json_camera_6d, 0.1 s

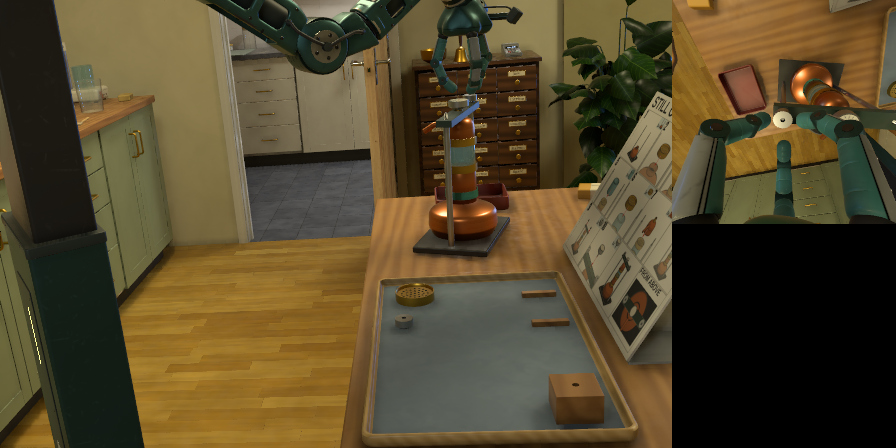R 243 -260 1436, 9 95 31, -76 26 -59, 35, tips 0 -27 152, 22 13 151, -22 13 151. Base. Camera 484, -9 -95 -30
{"arm": {"position": [0.243, -0.260, 1.436], "rotation": [0.643, 0.181, -0.744, -0.761, 0.261, -0.594], "gripper": 0.035, "thumb": [0.000, -0.027, 0.152], "index": [0.022, 0.013, 0.151], "middle": [-0.022, 0.013, 0.151]}, "base": [0.000, 0.000, 0.000]}

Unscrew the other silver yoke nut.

{"arm": {"position": [0.245, -0.250, 1.440], "rotation": [0.619, 0.189, -0.762, -0.781, 0.255, -0.571], "gripper": 0.022, "thumb": [0.000, -0.024, 0.151], "index": [0.018, 0.011, 0.150], "middle": [-0.019, 0.011, 0.150]}, "base": [0.000, 0.000, 0.000]}
